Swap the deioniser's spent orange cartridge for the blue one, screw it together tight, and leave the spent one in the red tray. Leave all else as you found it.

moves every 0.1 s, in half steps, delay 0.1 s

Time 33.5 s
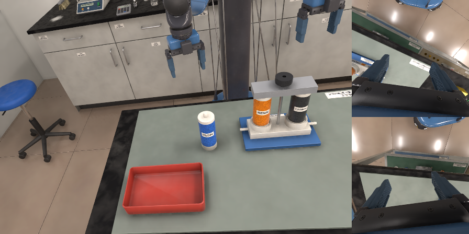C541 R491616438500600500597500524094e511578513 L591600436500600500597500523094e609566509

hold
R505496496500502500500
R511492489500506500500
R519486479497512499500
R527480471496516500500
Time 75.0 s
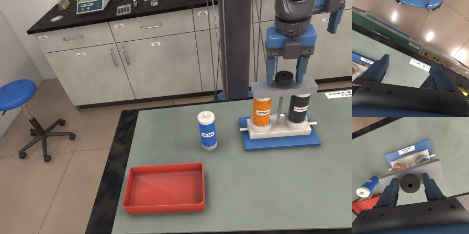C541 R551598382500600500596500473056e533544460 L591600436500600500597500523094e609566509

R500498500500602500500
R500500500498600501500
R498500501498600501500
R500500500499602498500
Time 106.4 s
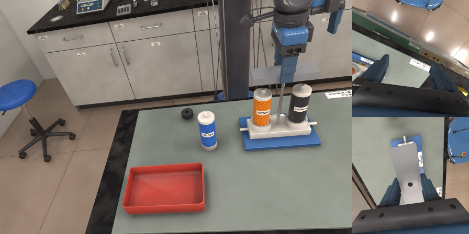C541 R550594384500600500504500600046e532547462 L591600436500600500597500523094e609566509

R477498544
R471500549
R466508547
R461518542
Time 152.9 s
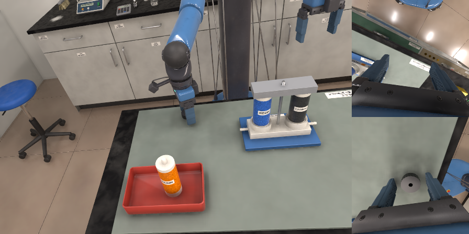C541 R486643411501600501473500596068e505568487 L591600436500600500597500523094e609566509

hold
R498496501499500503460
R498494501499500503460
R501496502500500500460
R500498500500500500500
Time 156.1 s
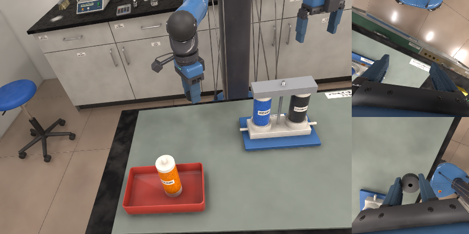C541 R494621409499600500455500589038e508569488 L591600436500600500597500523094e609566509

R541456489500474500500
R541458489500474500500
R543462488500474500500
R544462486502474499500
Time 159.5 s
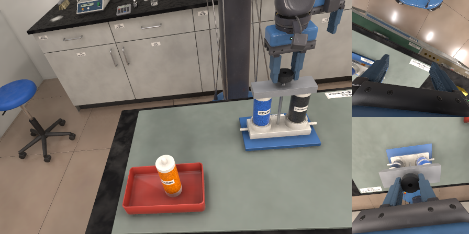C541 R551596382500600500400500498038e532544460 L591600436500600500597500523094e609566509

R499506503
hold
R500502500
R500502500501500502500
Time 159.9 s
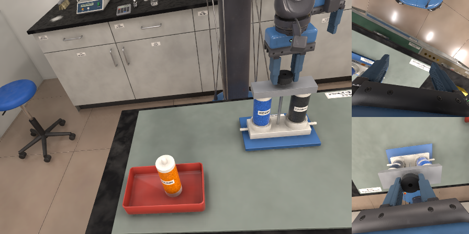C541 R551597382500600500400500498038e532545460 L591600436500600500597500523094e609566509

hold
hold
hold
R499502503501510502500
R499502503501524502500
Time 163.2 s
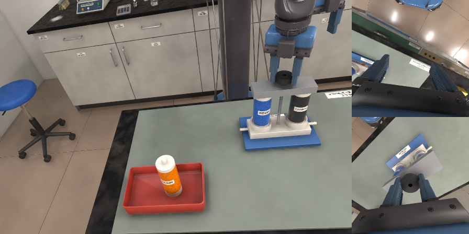C541 R551597382500600500584500445038e533544460 L591600436500600500597500523094e609566509

R498502501498576501500
R498502501498578501500
R498502501498578501500
R498502501498576501500
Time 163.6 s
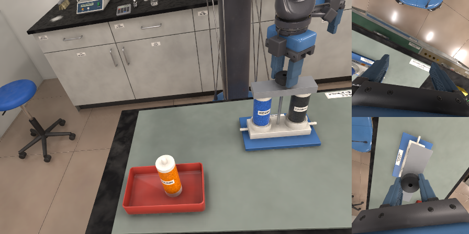C541 R551597382500600500539500408038e533544460 L591600436500600500597500523094e609566509

R498502501498576501500
R498502501498576501500
R498502501498576501500
R498502501499576503500
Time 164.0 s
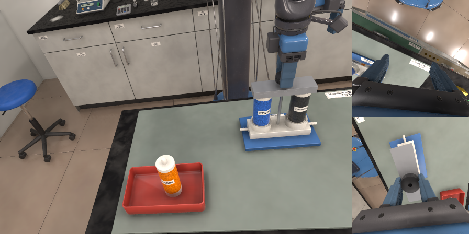C541 R551597382500600500482500402038e532544460 L591600436500600500597500523094e609566509

R498502501499576503500
R498500501498574501500
R498500501499566503500
R498500501499554503500
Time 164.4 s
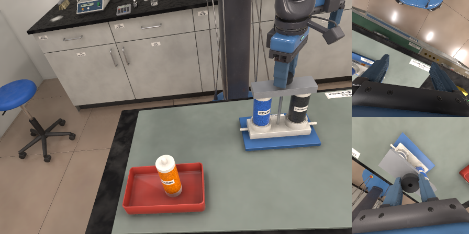C541 R551597382500600500431500427038e532544460 L591600436500600500597500523094e609566509

R498500501499540503500
R498500501499528503500
R498500501499514503500
R498500501499504503500
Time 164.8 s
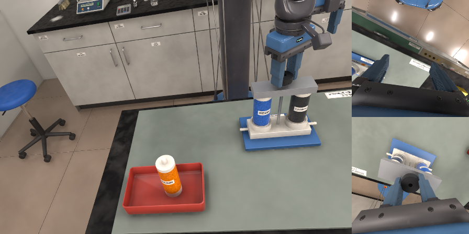C541 R551597382500600500412500453038e532544460 L591600436500600500597500523094e609566509

hold
hold
R498500501498500501518
hold
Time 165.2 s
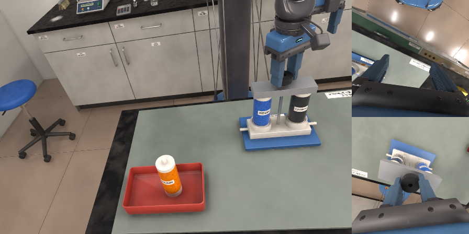C541 R551597382500600500411500455038e532544460 L591600436500600500597500523094e609566509

hold
hold
hold
hold
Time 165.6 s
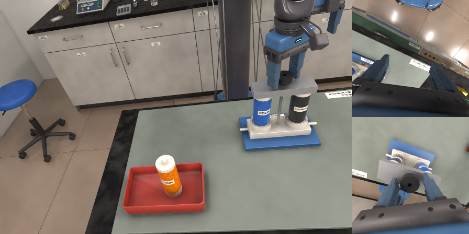C541 R551597383499600499411499455056e532545460 L591600436500600500597500523094e609566509

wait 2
R503500501500486500500
R501498502500470500500
R500498500500452500500
R500498500501436502500
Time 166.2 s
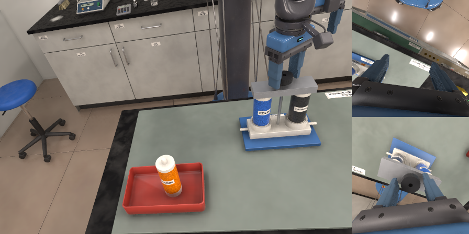C541 R551597383499600499416499445056e533545460 L591600436500600500597500523094e609566509

R500498500501420502500
R500500500502406499500
R500500500502400499500
R498498501500398500500
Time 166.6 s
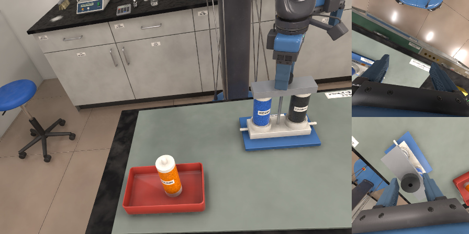C541 R551597382499600500462499408056e533544460 L591600436500600500597500523094e609566509

R499498503500398500500
R501500502500400500500
R500500500500400500500
R500500500501398502500
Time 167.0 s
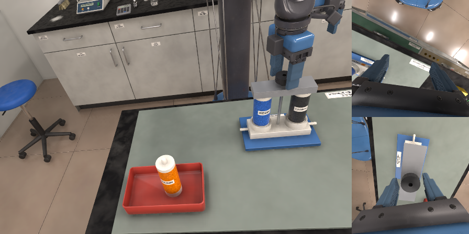C541 R551597382500600499538499407056e532545460 L591600436500600500597500523094e609566509

R500500500501398502500
R500500500502400499500
R500500500502398499500
R500498500500398500500
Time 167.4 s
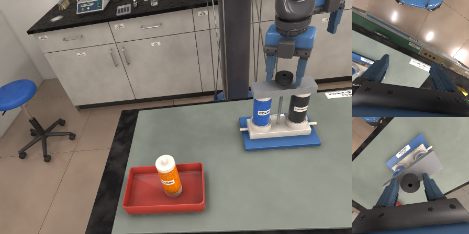C541 R551597382500600500592500460056e533545460 L591600436500600500597500523094e609566509

R501498502500400500500
R501500502501400502500
R501500502501398502500
R500498500500398500500
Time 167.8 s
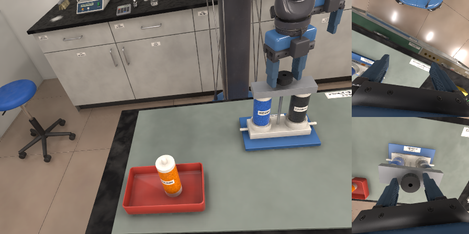C541 R551597382500600500593500536056e533545460 L591600436500600500597500523094e609566509

R500498500500398500500
R500500500500398500500
R500500500501400502500
R498500501501400502500
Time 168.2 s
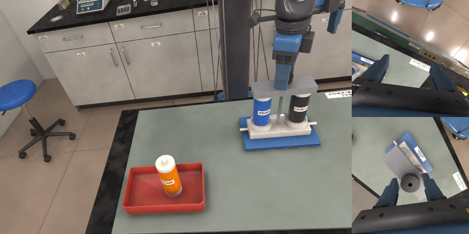C541 R551597382500600500540500592056e533545460 L591600436500600500597500523094e609566509

R501498502500400500500
R501498502502398499500
R500500500500398500500
R500500500500400500500
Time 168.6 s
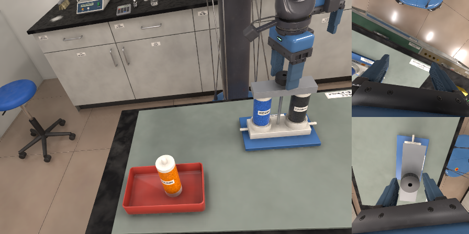C541 R551597383499600500465500594056e533545460 L591600436500600500597500523094e609566509

R498500501501400502500
R500498500500400500500
R501498502500412500500
R500500500500428500500
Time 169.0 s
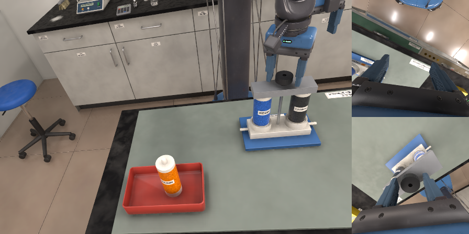C541 R551597383499600500409499542056e533545460 L591600436500600500597500523094e609566509

R500500500500446500500
R500498500500464500500
R500498500500480500500
R500500500
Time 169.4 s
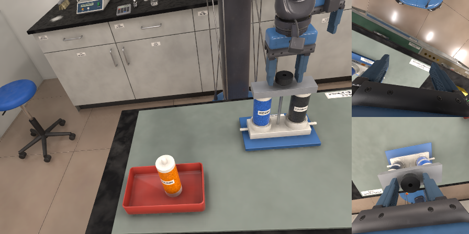C541 R551597382499600500400499501056e533545460 L591600436500600500597500523094e609566509

hold
hold
R501498502500502500460
R501498502500500500460
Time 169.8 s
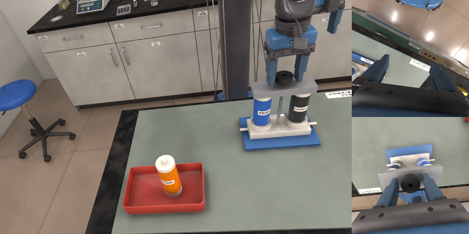C541 R551597382499600500400499497056e533545460 L591600436500600500597500523094e609566509

R500500500500500500460
hold
hold
R499498503500500500460
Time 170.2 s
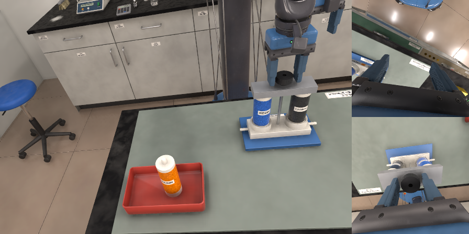C541 R551597382499600500400499498045e533544460 L591600436500600500597500523094e609566509

R501498502500500500490
R501498502500500500490
R501498502500500500490
hold
hold
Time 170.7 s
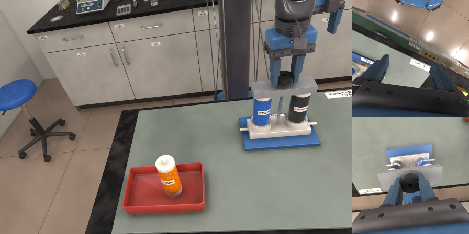C541 R551597382499600500400499498038e533545460 L591600436500600500597500523094e609566509

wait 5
R502496504
hold
hold
hold
R502498504500512500500
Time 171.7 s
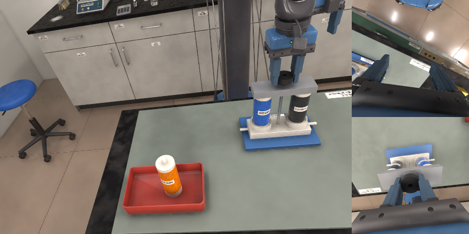C541 R551597382499600500400499498038e533545460 L591600435500600500597500523094e609566509

R502498504500526500500
R502498504500542500500
R501498502500558500500
R502498504500572500500
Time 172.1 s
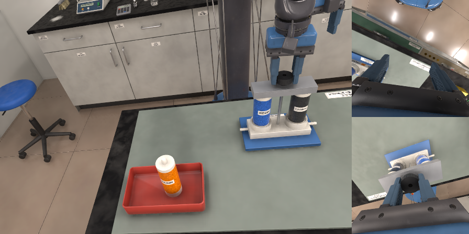C541 R551597382499600500402499522038e533545460 L591600436500600500597500523094e609566509

R502498504500584500500
R502498504500590500500
R502498504500590500500
R501498502500590500500
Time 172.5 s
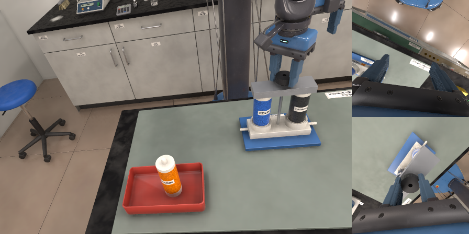C541 R551597382499600500435499576038e533545460 L591600436500600500597500523094e609566509

R501498502498590501500
R501498502498590501500
R501498502498590501500
R501498502498590501500
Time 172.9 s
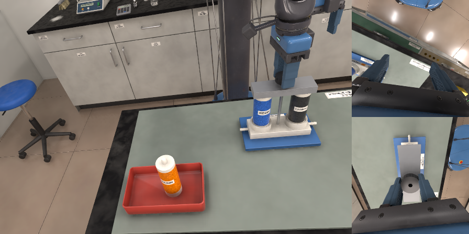C541 R551598382499600500498500600038e533544460 L591600436500600500597500523094e609566509

R501498502498588501500
R501498502498588501500
R501498502498590501500
R501498502498590501500
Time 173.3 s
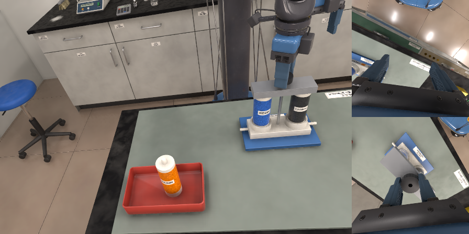C541 R551598382500600501562500579038e533544460 L591600436500600500597500523094e609566509

R501498502498590501500
R501498502498590501500
R501496502498588501500
R501496502498590501500
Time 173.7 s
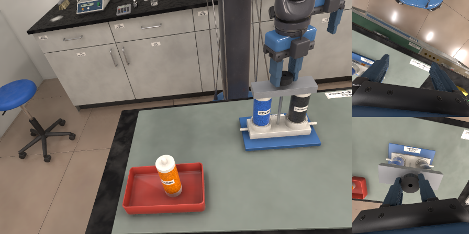C541 R551598382500600501598500521038e532544460 L591600436500600500597500523094e609566509

R501496502498590501500
R501496502498588501500
R501496502499588503500
R501496502499590503500
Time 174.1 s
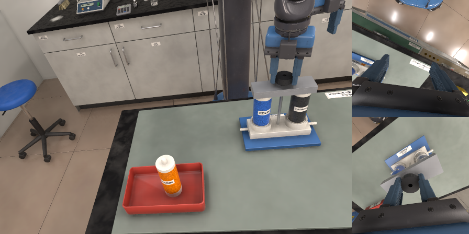C541 R551598382501600500589500455038e532545460 L591600436500600500597500523094e609566509

R501496502499590503500
R501496502499590503500
R501496502499590503500
R499496503499590503500
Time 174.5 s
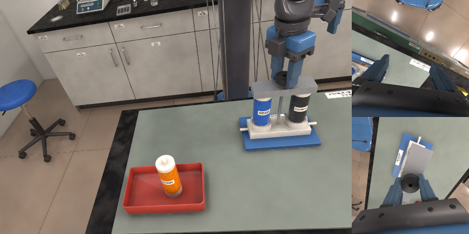C541 R551598382500600500540500408038e532545460 L591600436500600500597500523094e609566509

R499496503499590503500
R499496503500588500500
R501496502500588500500
R501496502500590500500
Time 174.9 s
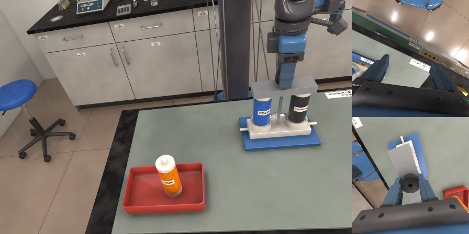C541 R551598382500600500473499404038e532545460 L591600435500600500597500523094e609566509

R501496502498588501500
R499496503500576500500
R501496502500564500500
R501496502500548500500
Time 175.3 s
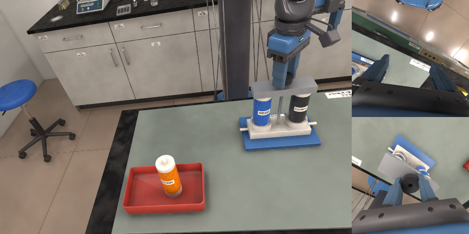C541 R551598382500600500422499437038e532545460 L591600435500600500597500523094e609566509

R501496502500534500500
R501496502500518500500
hold
hold
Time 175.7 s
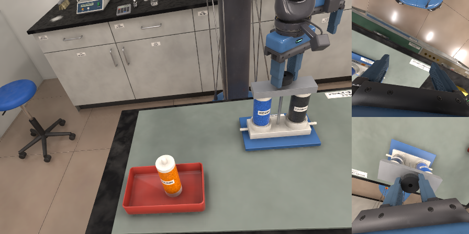C541 R551598382499600500411499455038e533545460 L591600436500600500597500523094e609566509

hold
hold
R501496502500500500519
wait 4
R499500503
